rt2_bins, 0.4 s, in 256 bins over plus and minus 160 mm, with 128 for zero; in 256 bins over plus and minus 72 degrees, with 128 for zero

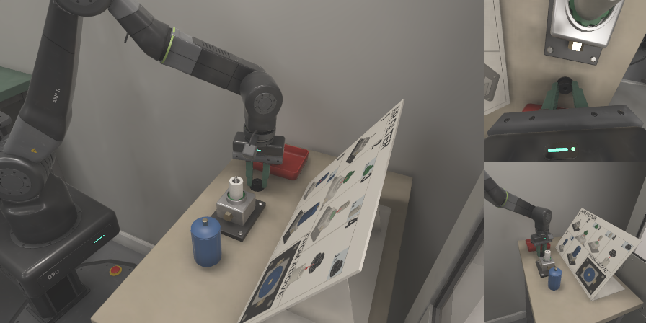R 485 317 900, 0 0 -100, -92 -40 0, 24. Camera 815 -247 1443, -44 67 -60, 83 55 0

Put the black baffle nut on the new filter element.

0 128 127 146 128 128 132 255
